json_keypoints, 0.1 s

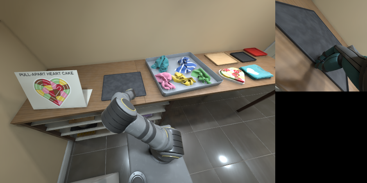R 480 143 16, 4 0 -100, 100 0 4, 0, tips 13 33 105, 19 43 105, 4 44 105. Base. Head -10 52. Camera 12 146 679, 61 -11 -79, -17 -98 0
{"arm": {"points": [475.4, 143.0, 135.6, 469.9, 143.0, 15.3, 489.9, 142.9, 16.1], "thumb": [13.4, 33.0, 104.7], "index": [19.5, 43.2, 105.2], "middle": [3.7, 44.0, 104.6]}, "base": [0.0, 0.0, 0.000], "head": [-0.175, 0.907]}

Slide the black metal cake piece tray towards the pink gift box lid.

{"arm": {"points": [484.6, 145.0, 133.5, 479.0, 145.0, 13.2, 499.0, 144.9, 13.9], "thumb": [15.1, 50.0, 98.0], "index": [16.9, 32.6, 99.7], "middle": [3.9, 41.2, 103.4]}, "base": [0.0, 0.2, 0.000]}
